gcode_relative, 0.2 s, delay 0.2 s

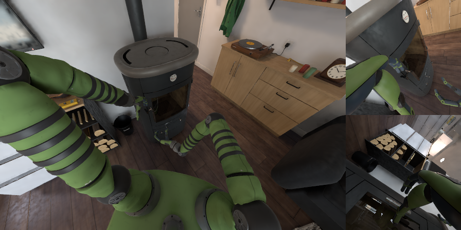R 527 211 653, 89 46 0, -46 89 -7, 70, tips 15 -2 144, 23 83 144, 6 83 143. L 492 330 923, 0 0 -100, -100 0 0, 118, tips 15 27 141, 23 -110 144, 6 -110 144. Camera 46 17 1530, 60 13 -79, 21 -98 0

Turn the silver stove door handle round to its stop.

T1 G91 G1 X-0.4 Y-1.0 Z-0.1 A0.0 B0.0 C0.0 S70.4
